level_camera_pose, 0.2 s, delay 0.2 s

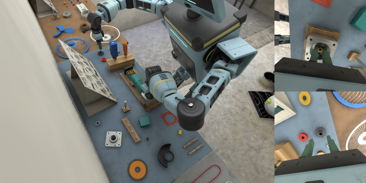R -264 783 997, 0 100 0, -39 0 92, 44. L 100 810 558, 0 100 -1, -85 0 -53, 15. Base. Camera 861, 2 81 59, 100 -3 0
R434696499500600500461500592044 L525703390500600499415500447015 B500500500

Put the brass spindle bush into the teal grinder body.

R434696499500600500461500592054 L525705390500600500415500447000
